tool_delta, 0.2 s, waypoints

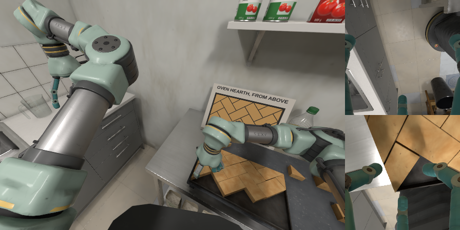R 132 502 270, -2 100 7, 27 7 -96, 69, tips 0 -43 146, 36 21 146, -36 21 146. L -364 248 430, 0 100 0, 99 0 -14, 142, tips 0 82 147, 71 -41 147, -71 -41 147. Base. Camera 627, 0 63 78, 100 0 0

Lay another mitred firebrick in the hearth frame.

R500500497500500500499t500500500i500499500m500500500 L500500500 B500500500
